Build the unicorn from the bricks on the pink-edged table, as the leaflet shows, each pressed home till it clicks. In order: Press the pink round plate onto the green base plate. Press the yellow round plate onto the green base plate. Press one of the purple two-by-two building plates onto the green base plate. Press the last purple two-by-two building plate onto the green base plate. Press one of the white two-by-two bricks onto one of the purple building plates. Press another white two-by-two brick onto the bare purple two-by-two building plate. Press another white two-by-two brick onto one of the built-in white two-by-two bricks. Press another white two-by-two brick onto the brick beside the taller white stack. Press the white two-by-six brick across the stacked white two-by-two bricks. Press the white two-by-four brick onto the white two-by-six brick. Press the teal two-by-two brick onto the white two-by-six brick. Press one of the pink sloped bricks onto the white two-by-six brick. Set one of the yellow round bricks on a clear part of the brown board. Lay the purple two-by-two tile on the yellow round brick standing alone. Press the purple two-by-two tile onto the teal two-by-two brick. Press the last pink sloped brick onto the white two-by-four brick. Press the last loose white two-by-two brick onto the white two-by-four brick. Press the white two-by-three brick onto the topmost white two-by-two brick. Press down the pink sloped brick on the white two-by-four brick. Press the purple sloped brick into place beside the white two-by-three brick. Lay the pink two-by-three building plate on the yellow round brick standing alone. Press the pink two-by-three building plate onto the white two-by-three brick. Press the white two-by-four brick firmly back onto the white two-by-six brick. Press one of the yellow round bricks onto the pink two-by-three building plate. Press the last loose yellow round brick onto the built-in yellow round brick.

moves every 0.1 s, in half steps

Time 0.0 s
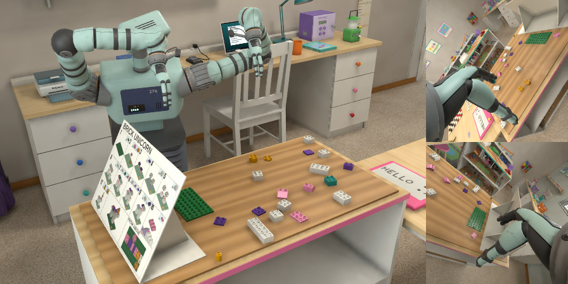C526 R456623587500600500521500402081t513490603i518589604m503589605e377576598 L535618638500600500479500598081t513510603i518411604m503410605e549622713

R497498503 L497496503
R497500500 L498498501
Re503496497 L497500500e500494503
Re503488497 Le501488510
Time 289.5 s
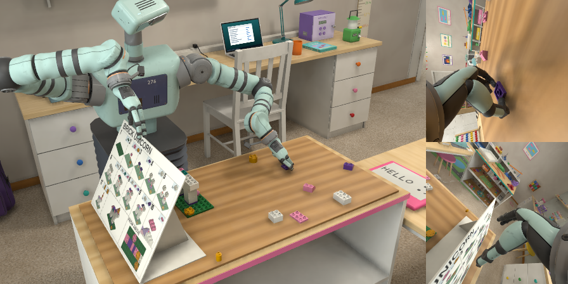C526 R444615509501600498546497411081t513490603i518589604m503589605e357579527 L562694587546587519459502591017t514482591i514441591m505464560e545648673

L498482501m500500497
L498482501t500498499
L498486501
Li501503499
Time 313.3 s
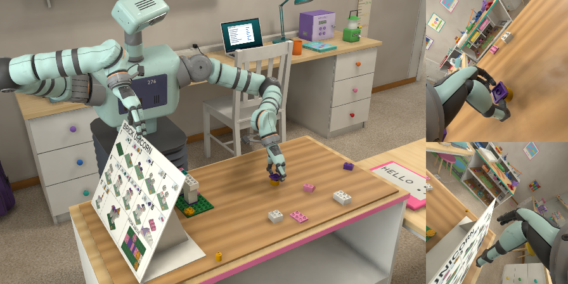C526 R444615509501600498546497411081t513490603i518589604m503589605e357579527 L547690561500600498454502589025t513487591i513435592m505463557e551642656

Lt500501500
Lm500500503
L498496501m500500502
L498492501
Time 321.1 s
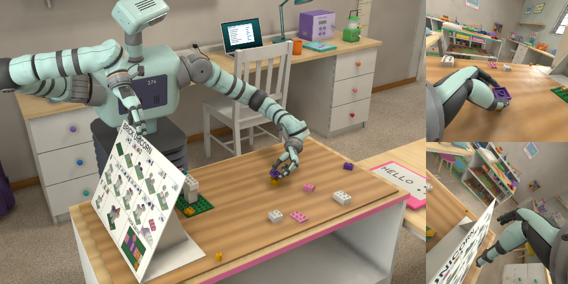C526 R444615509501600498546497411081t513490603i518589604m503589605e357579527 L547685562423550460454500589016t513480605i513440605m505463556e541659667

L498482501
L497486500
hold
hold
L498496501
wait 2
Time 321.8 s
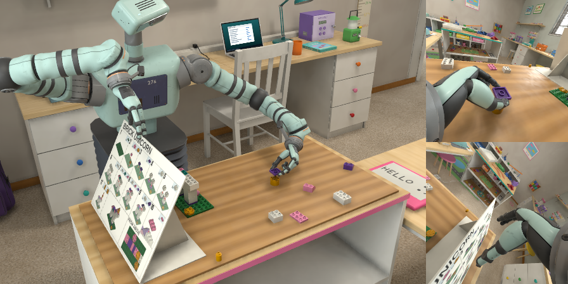C526 R444615509501600498546497411081t513490603i518589604m503589605e357579527 L547683561423550460454500589016t513480605i513440605m505463556e542658667

L502494506508500485500
L508490509515500472500
L509490511515500469500
L508492509515500469500
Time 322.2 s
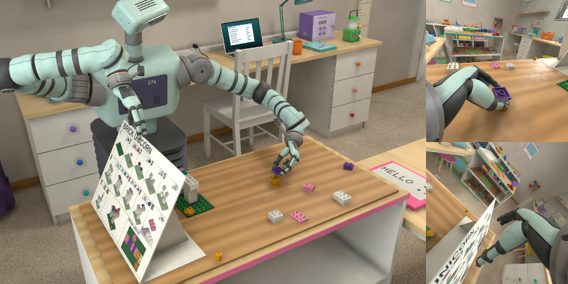C526 R444615509501600498546497411081t513490603i518589604m503589605e357579527 L549683563432565465454500589016t513480605i513440605m505463556e546650669

L508492506517500467500
L508494506517500467500
L509494508517500467500
L508494509517500467500
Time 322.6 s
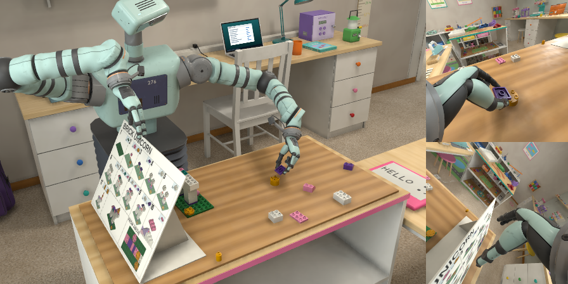C526 R444615509501600498546497411081t513490603i518589604m503589605e357579527 L552683565451583475454500589016t513480605i513440605m505463556e550639669

L506494508515500469500
L506496508515500469500
L506496508517500467500
L506496508517500467500
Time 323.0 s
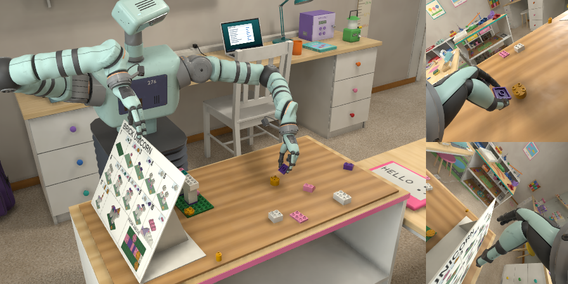C526 R444615509501600498546497411081t513490603i518589604m503589605e357579527 L555683566470594484454500589016t513480605i513440605m505463556e552633667

L506498508518500469500
L508498509518500469500
L508498506515500469500
L508500506515500469500
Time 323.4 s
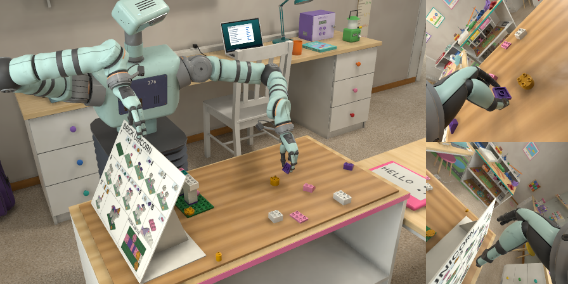C526 R444615509501600498546497411081t513490603i518589604m503589605e357579527 L558683568496600498454500589016t513480605i513440605m505463556e553631664

L506502508517500467500
L506502508517500467500
L506500508517500467500
L505502506517502467500
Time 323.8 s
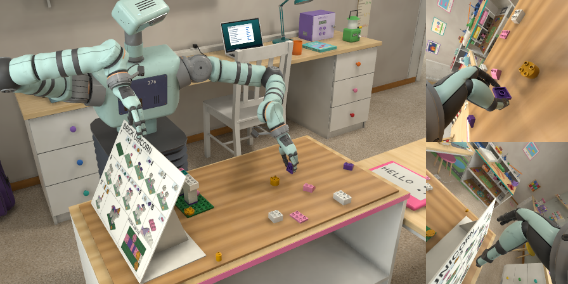C526 R444615509501600498546497411081t513490603i518589604m503589605e357579527 L561684570521597511454500589016t513480605i513440605m505463556e554633660

L500504503515500469500
L496504501515500469500
L494504500517500467500t499494499
L493504498517500467500
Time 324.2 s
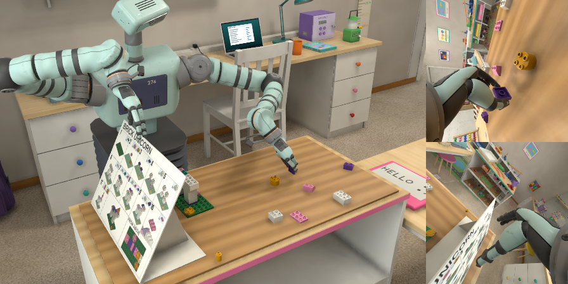C526 R444615509501600498546497411081t513490603i518589604m503589605e357579527 L562686571543587522454500589016t513480605i513440605m505463556e553639653

L493506498517500467500
L494506500517500467500
L493506498515500469500
L494508500515500472500
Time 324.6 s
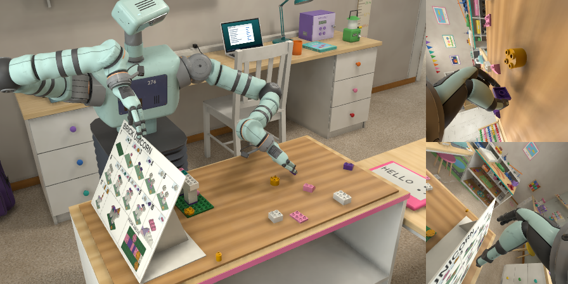C526 R444615509501600498546497411081t513490603i518589604m503589605e357579527 L561687571563571532454500589016t512480605i513440605m505463556e550646646

L496510501510500481500
L496510501
L497508503
L498502501
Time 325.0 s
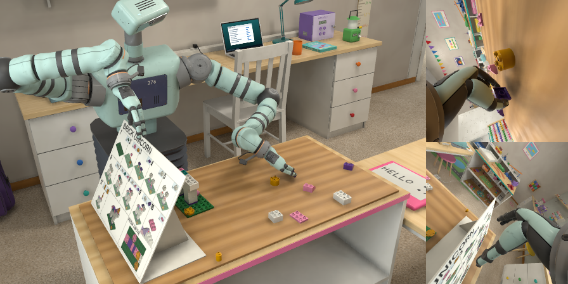C526 R444615509502600498546497411081t513490603i518589604m503589605e357579527 L561689571568564535454500589016t512480605i513440605m505463556e549649644

hold
Lt502494499
hold
hold
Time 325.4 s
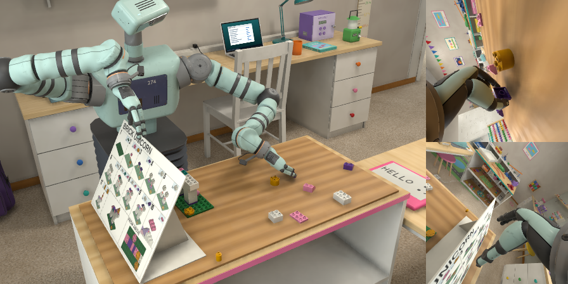C526 R444615509502600498546497411081t513490603i518589604m503589605e357579527 L561690570568564535454500589016t513480605i513440605m505463556e549649644

L498498501
L498500501
L497500500498500501500
L494500500498500504500
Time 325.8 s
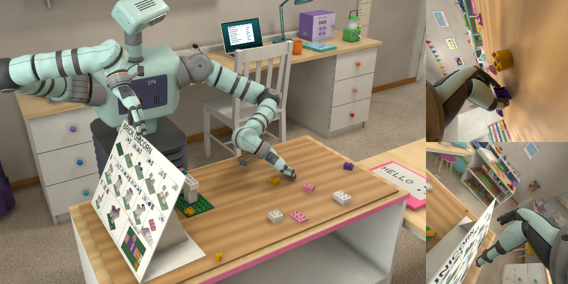C526 R444615509502600498546497411081t513490603i518589604m503589605e357579527 L561690570568564535454500589016t513481605i513440605m505463556e549650644

L492500499498500504500
L492500499498500504500
L493500498498500504500
L494500500498500504500
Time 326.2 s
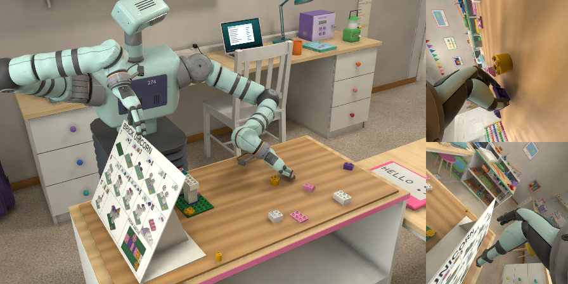C526 R444615509502600498546497411081t513490603i518589604m503589605e357579527 L559691570566567534454500589016t513480605i513440605m505463556e548650643

L494500500497500505500
L497500500
L497500500497500503500
L498500501498500504500
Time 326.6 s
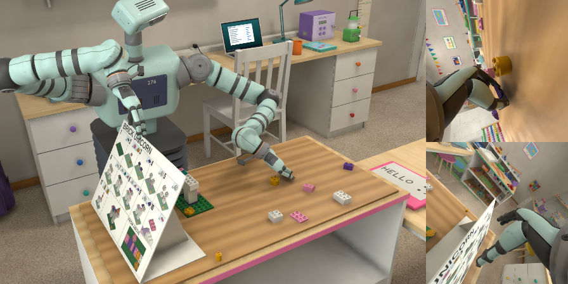C526 R444615509502600498546497411081t513490603i518589604m503589605e357579527 L559691569564569533454500589016t513480605i513440605m505463556e548650644

L498498501
L498498501
hold
hold
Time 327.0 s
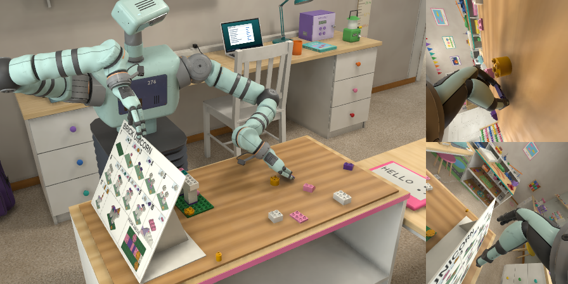C526 R444615509502600498546497411081t513490603i518589604m503589605e357579527 L559692569563570533454500589016t513480605i513440605m505463556e549650644

hold
hold
L500498503
Lt499494499
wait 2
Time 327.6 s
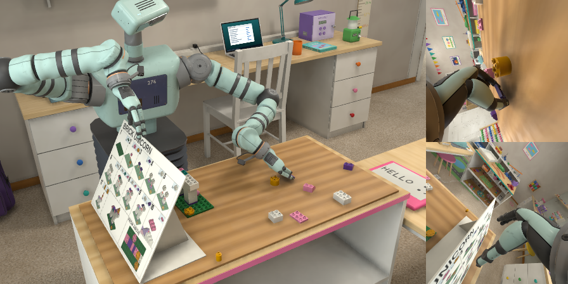C526 R444615509502600498546497411081t513490603i518589604m503589605e357579527 L559692569563570533454500589016t512480605i513440605m505463556e549650644

L501496502493500511500
L503496503488500520500e513474518
L504494505486500527500
L504494505483500533500
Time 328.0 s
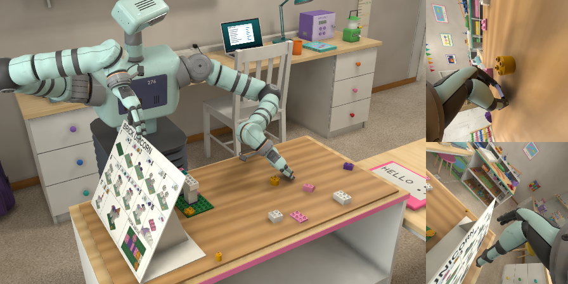C526 R444615509502600498546497411081t513490603i518589604m503589605e357579527 L559692569553580528454500589015t512480605i513441605m505463556e551645648

L503494503483500533500t501494499
L503494503483500533500
L503494503483500533500
L504494505483500533500
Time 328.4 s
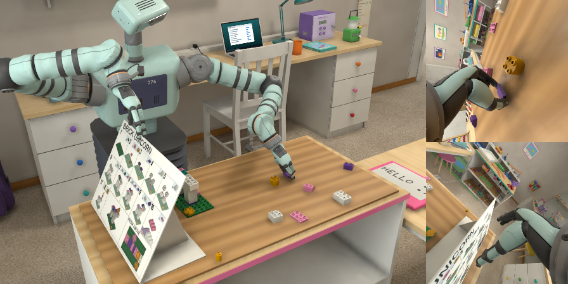C526 R444615509502600498546497411081t513490603i518589604m503589605e357579527 L559692570531594516454500589015t512480605i513441605m505463556e553639655

L504494505483500530500
L504496505485500528500
L503496503488500523500
L503496503491500518500
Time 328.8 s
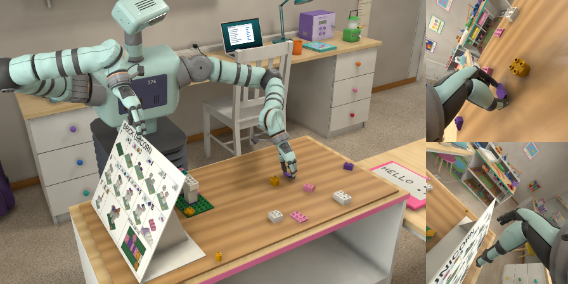C526 R444615509502600498546497411081t513490603i518589604m503589605e357579527 L559692570511599506454500589016t512480605i513440605m505463556e553635661

L501498502493500511500
L498498501495500507500
hold
hold
